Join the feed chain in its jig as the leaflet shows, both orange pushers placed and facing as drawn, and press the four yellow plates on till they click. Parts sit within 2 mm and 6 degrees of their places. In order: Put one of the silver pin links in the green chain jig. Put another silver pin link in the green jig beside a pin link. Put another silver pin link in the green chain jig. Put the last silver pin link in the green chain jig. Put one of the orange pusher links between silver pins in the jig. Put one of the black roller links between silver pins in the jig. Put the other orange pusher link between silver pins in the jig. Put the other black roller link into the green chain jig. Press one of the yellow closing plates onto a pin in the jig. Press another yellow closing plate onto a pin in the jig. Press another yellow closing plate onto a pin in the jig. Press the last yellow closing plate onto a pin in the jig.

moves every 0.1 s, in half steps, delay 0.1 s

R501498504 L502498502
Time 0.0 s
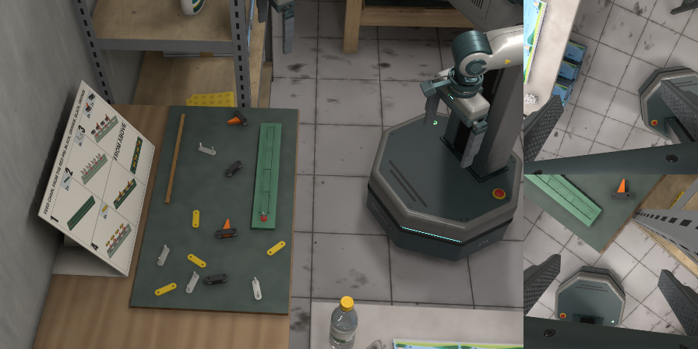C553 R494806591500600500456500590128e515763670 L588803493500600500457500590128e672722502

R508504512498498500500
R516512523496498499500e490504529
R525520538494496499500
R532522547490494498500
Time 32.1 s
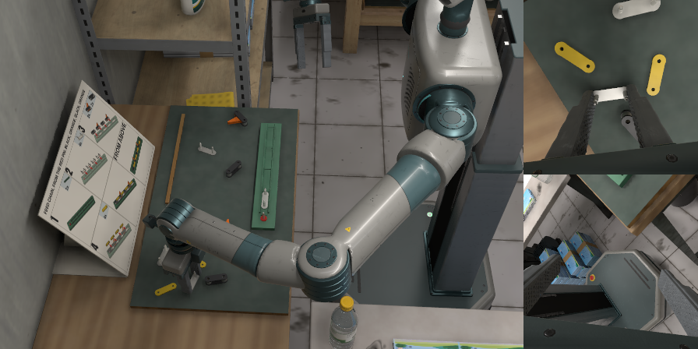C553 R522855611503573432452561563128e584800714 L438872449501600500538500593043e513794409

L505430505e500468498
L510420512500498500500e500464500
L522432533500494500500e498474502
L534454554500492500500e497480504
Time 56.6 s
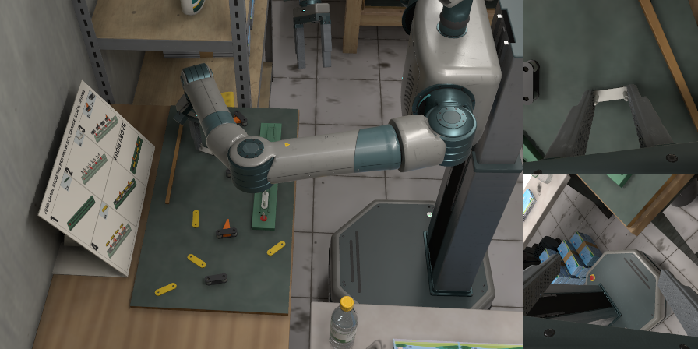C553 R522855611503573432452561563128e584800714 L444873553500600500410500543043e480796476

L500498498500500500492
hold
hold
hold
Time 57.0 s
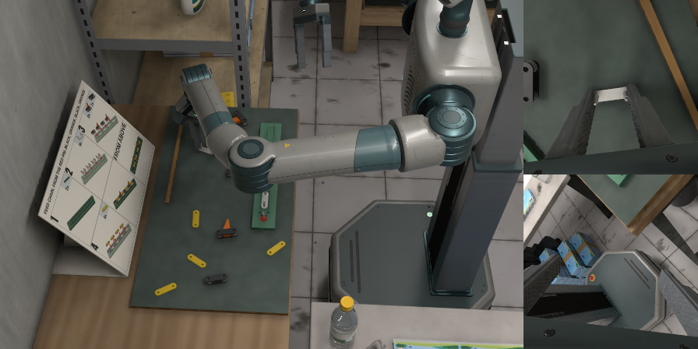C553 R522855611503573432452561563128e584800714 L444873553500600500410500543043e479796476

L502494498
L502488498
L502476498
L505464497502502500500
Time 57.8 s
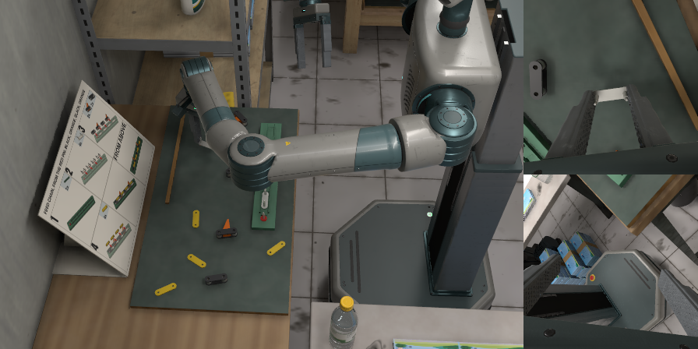C553 R522854611503573432452561563128e584800714 L445864553500600500413499550043e479790475

L539460508500544498500
L551474510500546500500
L561486510500546500500
L563490510500546500500
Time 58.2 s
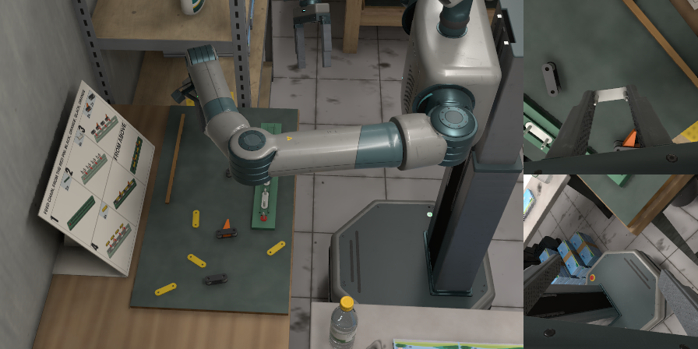C553 R522855612503573432452561563128e584800714 L450858555500600500427499568043e480787474

L565494513500546498500
L566498515498544498500
L566502515498544498500
L565502513500546500500
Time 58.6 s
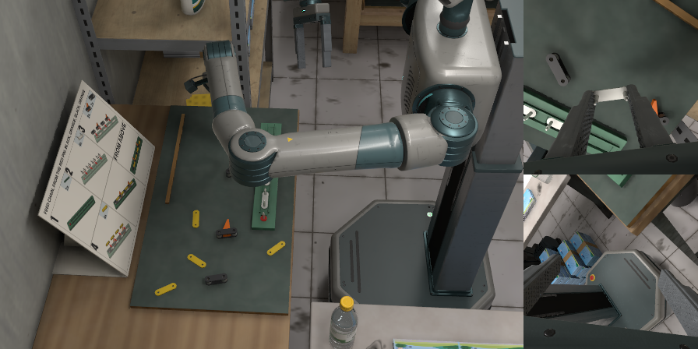C553 R522855611503573432452561563128e584800714 L460857557500600500448500586043e480787474

L563500512500546500500e499500504
L563500512500546498500e499498506
L565500513500546498500e499494516
L564500515500546498500e499498518
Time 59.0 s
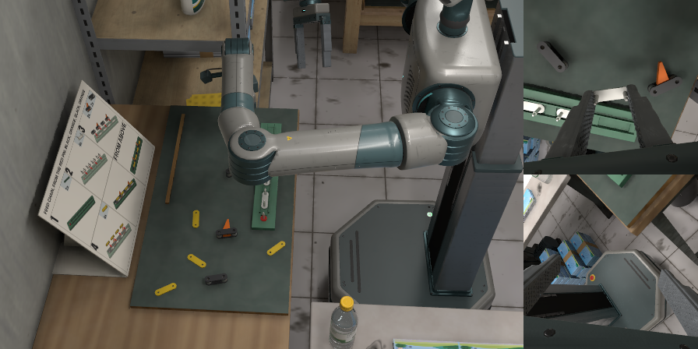C553 R522854611503573432452561563128e584800714 L471857560500600500474500596043e480786475

L565498513500546500500e499500518
L563496512500542500500
L559510509500530500500
L551524510500516498500
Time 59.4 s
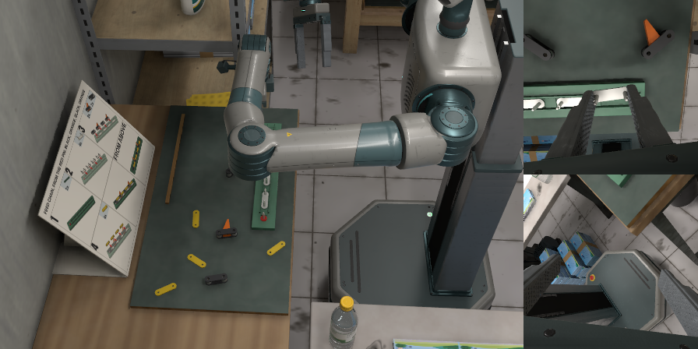C553 R522854612503573432452561563128e584800714 L482857562500600500501500600043e479786477

L533534506500506498500
L520534504
L508528500
L503522496
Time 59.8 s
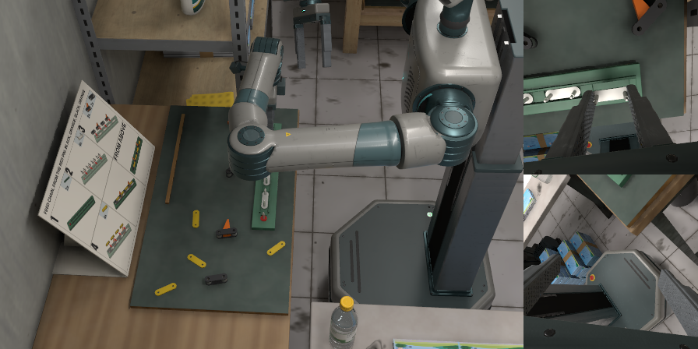C553 R522855612503573432452561563128e584800714 L489862564501600500508500600043e479789480

L501518496
L501516496
L500512498
L500510498
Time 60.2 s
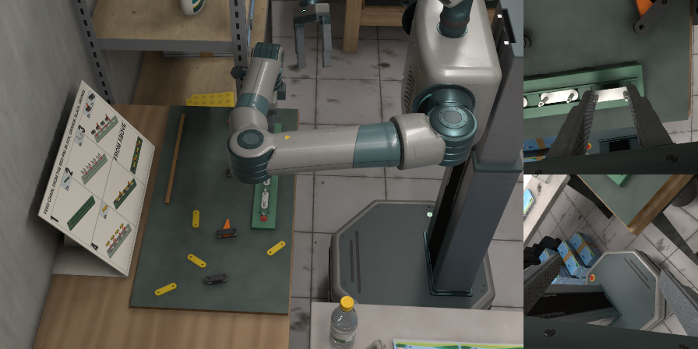C553 R522855611503573432452561563128e584800714 L489866564501600500508500600043e479792479

hold
L502502498
hold
hold
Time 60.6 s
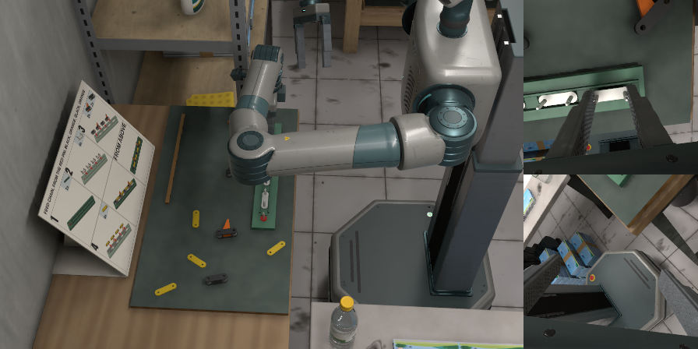C553 R522855611503573432452561563128e584800714 L489868564501600500508500600043e479793479

L502500498
L502502498
L502504498
L502506498
L500506498
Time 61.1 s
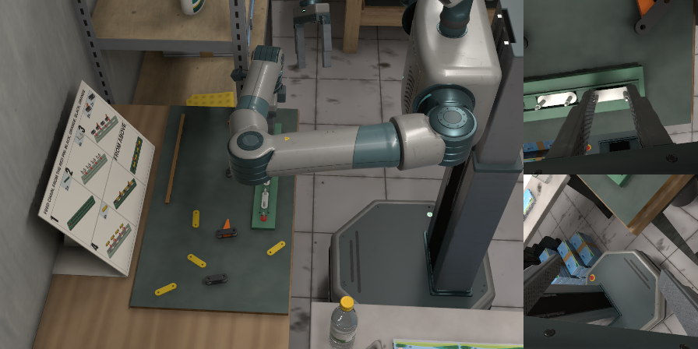C553 R522855612503573432452561563128e584800714 L489869564501600500508500600043e479793480

L500506498
hold
L500502498
hold
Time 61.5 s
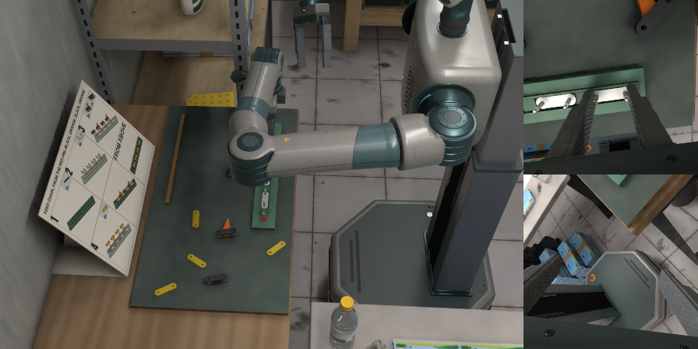C553 R522855611503573432452561563128e584800714 L488870564501600500508500600043e479794480

hold
hold
L502498498500500502517
hold
hold
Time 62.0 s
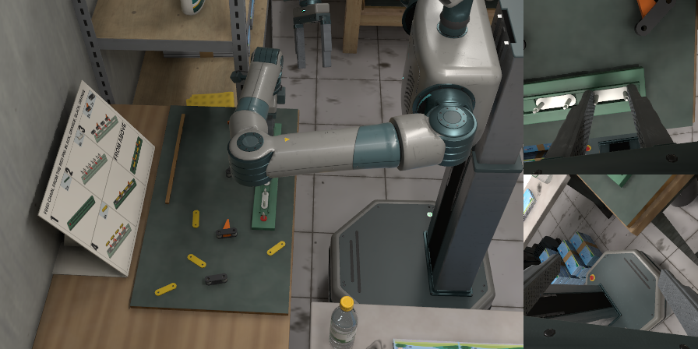C553 R522855611503573432452561563128e584800714 L488870564500600500508500600060e479794480

hold
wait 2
L502494498
L502490498
L502480498
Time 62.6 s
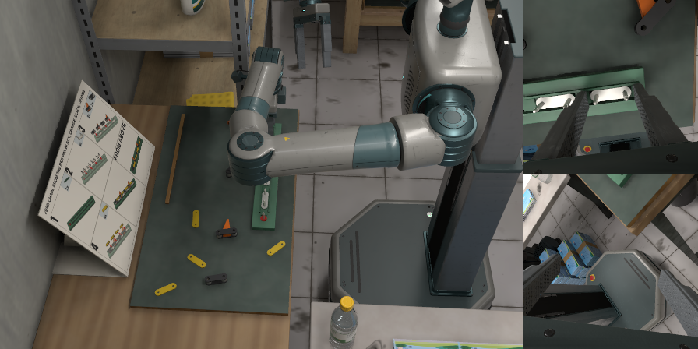C553 R522855611503573432452561563128e584800714 L488870564500600500508500600060e479794480

L503470496500502500500
L498458498500508500500
L494452499500518500500
L480456506502530500500
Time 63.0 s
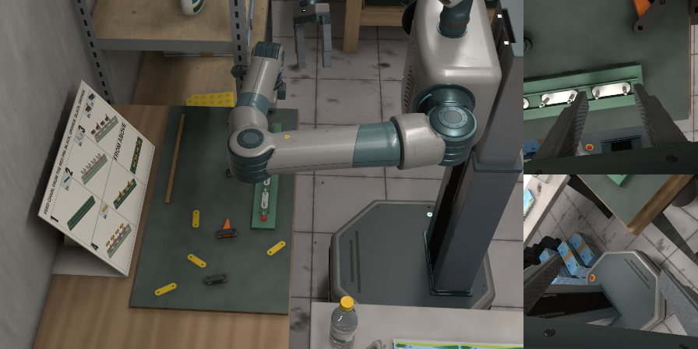C553 R522855611503573432452561563128e584800714 L488864564500600500511500599060e479792480

L471466513500538500500
L461478521500544500500
L456488526500546500500
L454496526500548500500
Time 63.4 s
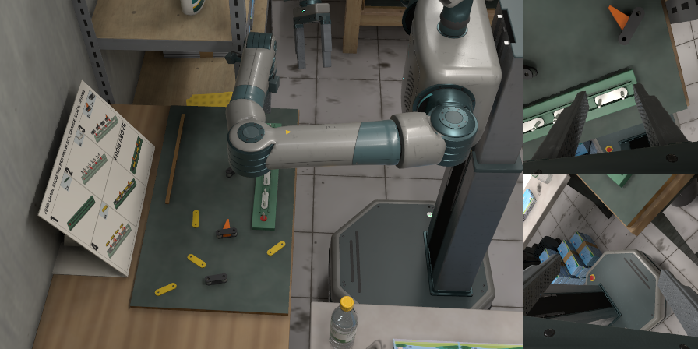C553 R522855611503573432452561563128e584800714 L483859566500600500533500594060e479788481

L453500523500548500500
L453500523502546500500e499500526
L452500525502546502500
L454500526502546502500
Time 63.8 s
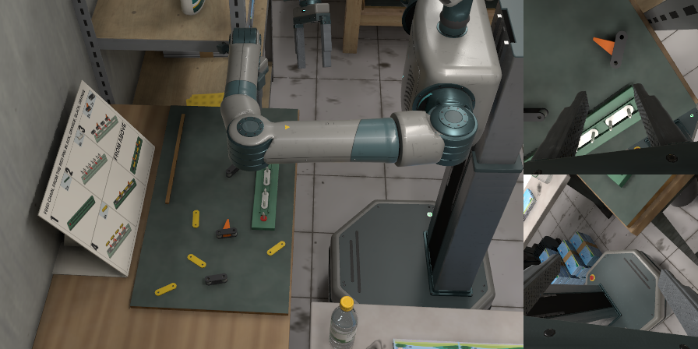C553 R522854611503573432452561563128e584800714 L474859571501600500558499581060e479788486

L454502526500546502500
L458508527500540500500
L464516528500530500500
L476526520502518502500
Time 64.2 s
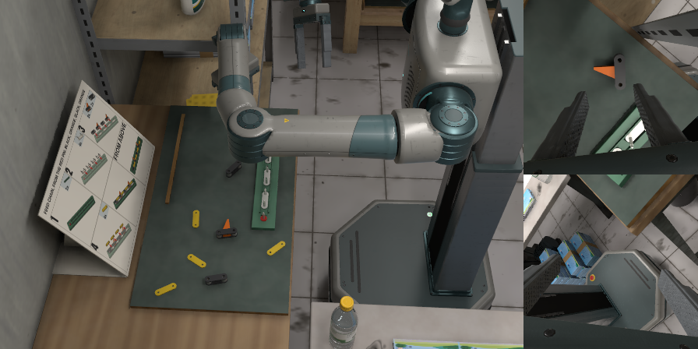C553 R522855612503573432452561563128e584799714 L466860576501600500577499563060e479789491

L488528512502508502500
L497524504
L502516500
hold
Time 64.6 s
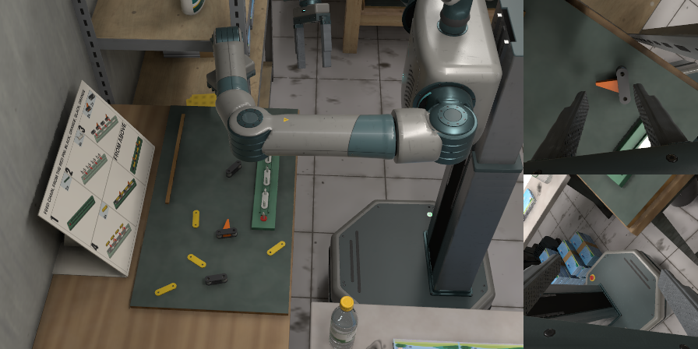C553 R522855611503573432452561563128e584799714 L464865578501600500581500559060e479792495

hold
hold
L502500498
L502502498
L502508500
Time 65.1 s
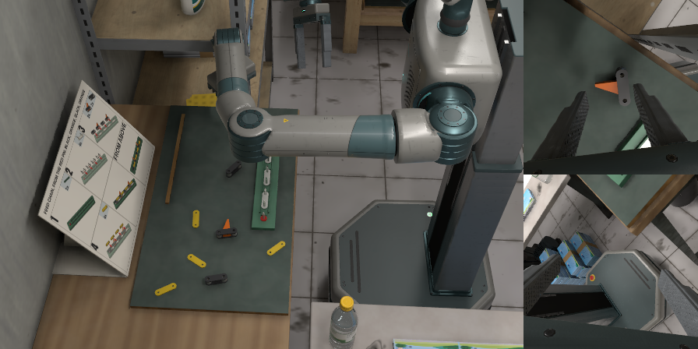C553 R522855612503573432452561563128e584799714 L464866579500600500581500559060e479793495

L504512503500502500500
L504516503
L504520503
L504524503500502500500
